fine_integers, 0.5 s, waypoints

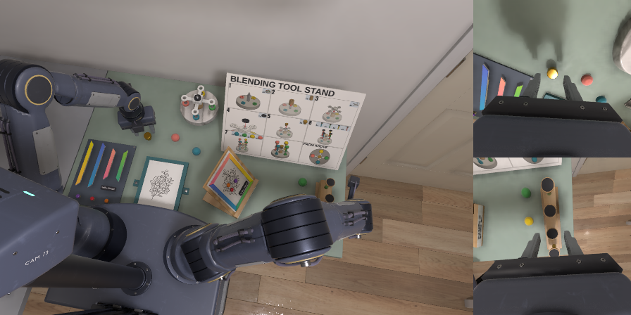R 248 -524 135, 25 0 -97, 0 -100 0, 48. L 444 125 60, 0 0 -100, 36 -93 0, 46. Base. Camera -9 -276 1105, 36 6 -93, 17 -99 0
24752,-52351,13538,31135,-24,4025,4834,44438,12498,6012,30873,5787,26,4633,0,0,0

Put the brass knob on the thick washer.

24754,-52357,13535,31137,-26,4025,4834,44541,12386,1545,30820,6225,-39,3835,19,15,-1
